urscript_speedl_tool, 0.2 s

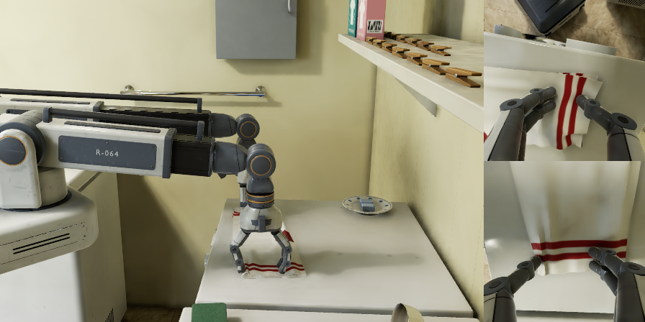R 40 558 1055, 1 100 0, 100 -1 4, 72, tips 0 -44 146, 12 44 146, -12 46 147. L 11 557 1375, 0 100 -2, -4 2 100, 30, tips 0 27 145, 12 -20 146, -12 -20 147. Camera 575, 0 28 96, 100 1 0

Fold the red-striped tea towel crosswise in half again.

speedl(in_tool([-0.001, 0.006, 0.001, 0.02, 0.01, 0.00]), a=5) # right
rq_move(133) # right
set_thumb([0.000, 0.026, 0.000]) # right
set_index([0.000, -0.026, -0.003]) # right
set_middle([0.000, -0.020, -0.001]) # right
speedl(in_tool([0.000, 0.000, 0.000, 0.00, 0.00, 0.00]), a=5) # left
rq_move(193) # left
set_thumb([0.000, 0.000, 0.000]) # left
set_index([0.000, 0.000, 0.000]) # left
set_middle([0.000, 0.000, 0.000]) # left
